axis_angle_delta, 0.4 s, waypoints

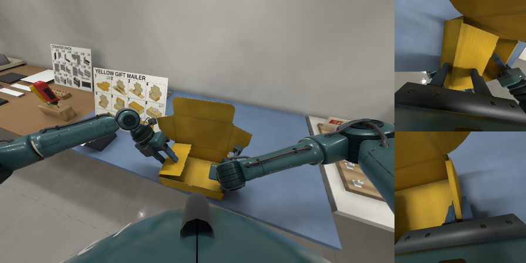R 378 -108 35, 46 -12 -88, -25 -97 1, 9. L 413 107 88, -13 -49 -86, -22 -83 51, 53. Base. Head 0 45. Camera 110 0 541, 71 0 -71, 0 -100 0

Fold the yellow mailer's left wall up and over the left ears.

right position: 0.0 0.1 0.0; rotation: 0.86 0.51 0.09 0.2; gripper: 0.0
left position: 0.3 -0.2 -3.1; rotation: 0.87 -0.49 0.06 20.9; gripper: 4.1
base: 0.0 0.0 0.0
head: -0.1 0.0
